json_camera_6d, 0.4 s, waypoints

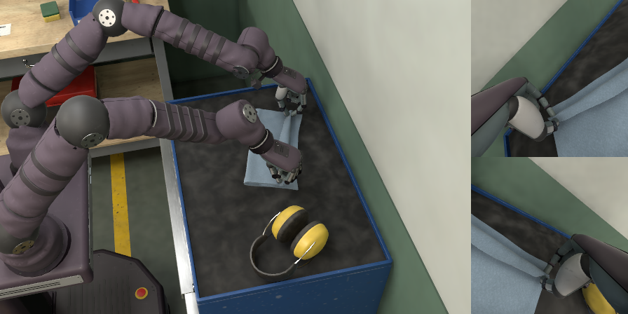R 126 58 1388, 5 67 74, 99 7 -12, 0, tips 15 32 139, 15 50 139, 7 37 66, -10 36 58, -23 36 52. L 160 -129 1551, 5 67 74, -99 -7 13, 0, tips 15 -33 139, 15 -50 139, 7 -37 66, -9 -36 58, -23 -36 52. Camera 2062, -5 -67 -74
{"right": {"position": [0.126, 0.058, 1.388], "rotation": [0.132, -0.741, 0.659, 0.990, 0.066, -0.124], "gripper": 0.000, "thumb": [0.015, 0.032, 0.139], "index": [0.015, 0.050, 0.139], "middle": [0.007, 0.037, 0.066], "ring": [-0.010, 0.036, 0.058], "little": [-0.023, 0.036, 0.052]}, "left": {"position": [0.160, -0.129, 1.551], "rotation": [-0.134, 0.741, -0.657, -0.990, -0.068, 0.125], "gripper": 0.000, "thumb": [0.015, -0.033, 0.139], "index": [0.015, -0.050, 0.139], "middle": [0.007, -0.037, 0.066], "ring": [-0.009, -0.036, 0.058], "little": [-0.023, -0.036, 0.052]}}

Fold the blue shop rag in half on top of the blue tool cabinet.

{"right": {"position": [0.134, 0.055, 1.384], "rotation": [0.132, -0.741, 0.659, 0.990, 0.065, -0.124], "gripper": 0.004, "thumb": [0.016, 0.021, 0.139], "index": [0.015, 0.063, 0.140], "middle": [0.007, 0.036, 0.073], "ring": [-0.009, 0.033, 0.067], "little": [-0.022, 0.032, 0.061]}, "left": {"position": [0.167, -0.131, 1.548], "rotation": [-0.134, 0.742, -0.657, -0.990, -0.067, 0.125], "gripper": 0.003, "thumb": [0.015, -0.021, 0.140], "index": [0.015, -0.062, 0.140], "middle": [0.007, -0.035, 0.074], "ring": [-0.009, -0.032, 0.066], "little": [-0.022, -0.033, 0.060]}}
